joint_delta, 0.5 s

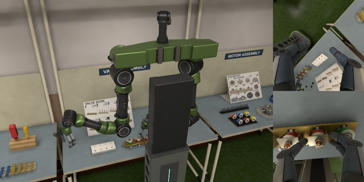R joints -27 -12 90 38 -66 104, 325 -32 874, -3 -4 -100, 2 -100 4, 60, tips 0 -38 146, 12 38 147, -12 39 147. L joints 93 -4 127 33 -97 134, 122 581 1138, 0 0 -100, 82 57 0, 60, tips 0 39 145, 12 -38 146, -12 -38 147. Torso joints 843. Base. Camera -1059 483 2111, 84 -26 -48, -30 -95 0

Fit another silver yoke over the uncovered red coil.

R573451602501432515504t500497500i500501500m500500500 L500500501500500500501i500501500m500500500 B500500500
